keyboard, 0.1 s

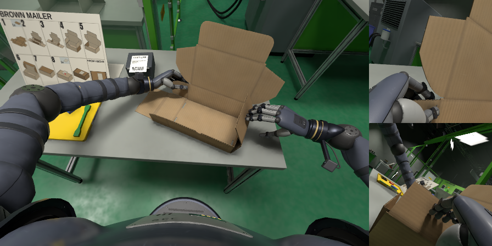R 241 473 279, -64 71 29, -65 -70 30, 82, tips 15 -2 125, 21 95 125, 4 95 125, -13 95 121, -27 96 107. L 3 513 496, 87 40 -29, -42 28 -86, 0, tips 19 -46 122, 22 -59 125, 3 -51 125, -11 -47 120, -27 -53 110. Camera 1375, 0 85 53, 100 0 0

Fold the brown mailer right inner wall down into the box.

R> x1 L> a1 s2 i1
